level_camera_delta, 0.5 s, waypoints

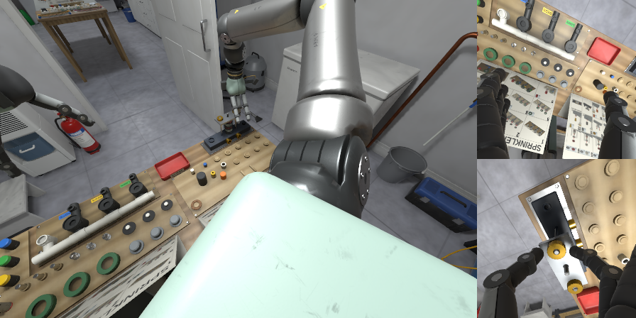R -13 473 660, 0 100 0, 33 0 -94, 35, tips 0 -27 145, 23 103 129, 0 25 147, -23 103 129. L -387 258 250, 0 100 0, 54 0 84, 126, tips 0 76 145, 23 -74 147, 0 -74 147, -23 -74 147. Camera 621, 0 79 62, 100 0 0

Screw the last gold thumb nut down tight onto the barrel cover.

R500500500500383501500t500500500i500500500m500501500r500500500 L500500500
